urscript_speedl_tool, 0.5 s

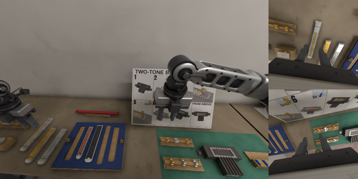R 128 320 250, 0 100 0, 100 0 -3, 39. L -484 401 269, 0 100 0, 100 0 -7, 38. Base. Camera 472, 0 59 81, 100 0 0

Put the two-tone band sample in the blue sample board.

speedl(in_tool([0.000, 0.000, 0.000, 0.00, 0.00, 0.00]), a=5) # right
rq_move(164) # right
speedl(in_tool([0.002, 0.000, 0.096, 0.00, 0.00, 0.00]), a=5) # left
rq_move(168) # left
set_base([0.000, 0.000, 0.000])
